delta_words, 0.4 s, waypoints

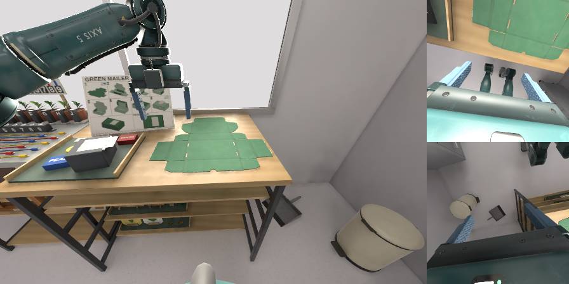R 496 169 185, 0 100 0, -100 0 -5, 110. L -129 150 365, 0 100 0, 100 0 5, 110. Base. Head -3 33. Camera 383, 0 55 84, 100 0 0

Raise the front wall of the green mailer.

R right 0 L right 0 B502487502
